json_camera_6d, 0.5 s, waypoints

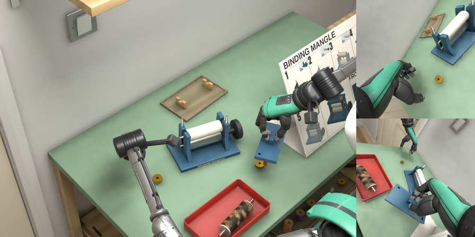R 247 44 1374, -1 71 70, -95 -23 22, 9, tips 18 32 125, 24 56 126, 6 56 124, -10 43 56, -22 42 51. L -110 122 1395, -1 71 70, 14 69 -71, 56, tips 15 -11 124, 21 -82 126, 4 -82 125, -13 -83 121, -28 -85 109. Base. Camera 1967, 1 -71 -70
{"right": {"position": [0.247, 0.044, 1.374], "rotation": [-0.319, 0.661, -0.679, -0.948, -0.227, 0.224], "gripper": 0.009, "thumb": [0.018, 0.032, 0.125], "index": [0.024, 0.056, 0.126], "middle": [0.006, 0.056, 0.124], "ring": [-0.010, 0.043, 0.056], "little": [-0.022, 0.042, 0.051]}, "left": {"position": [-0.110, 0.122, 1.395], "rotation": [0.990, -0.095, 0.106, 0.142, 0.693, -0.707], "gripper": 0.056, "thumb": [0.015, -0.011, 0.124], "index": [0.021, -0.082, 0.126], "middle": [0.004, -0.082, 0.125], "ring": [-0.013, -0.083, 0.121], "little": [-0.028, -0.085, 0.109]}, "base": [0.000, 0.000, 0.000]}

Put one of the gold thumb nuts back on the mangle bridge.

{"right": {"position": [0.155, -0.021, 1.378], "rotation": [-0.724, 0.479, -0.497, -0.690, -0.510, 0.514], "gripper": 0.000, "thumb": [0.021, 0.052, 0.119], "index": [0.021, 0.042, 0.121], "middle": [0.006, 0.050, 0.121], "ring": [-0.011, 0.043, 0.056], "little": [-0.021, 0.041, 0.051]}, "left": {"position": [-0.110, 0.122, 1.394], "rotation": [0.990, -0.095, 0.106, 0.142, 0.693, -0.706], "gripper": 0.056, "thumb": [0.015, -0.011, 0.124], "index": [0.021, -0.082, 0.126], "middle": [0.004, -0.082, 0.125], "ring": [-0.013, -0.082, 0.121], "little": [-0.028, -0.085, 0.109]}, "base": [0.000, 0.000, 0.000]}
